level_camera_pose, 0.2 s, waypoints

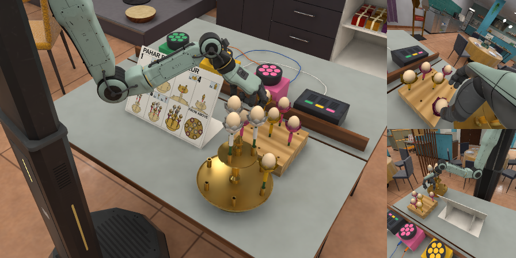R 191 812 1081, 8 98 16, 91 0 -42, 67, tips 19 13 148, 31 99 150, 8 99 150, -13 48 80. Base. Camera 1060, 0 66 75, 100 0 0
R548703520508598516591500458067t500500500i500500500m500500500r500500500 B500500500

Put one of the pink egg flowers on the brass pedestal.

R546709521507598518592500460067m500501500
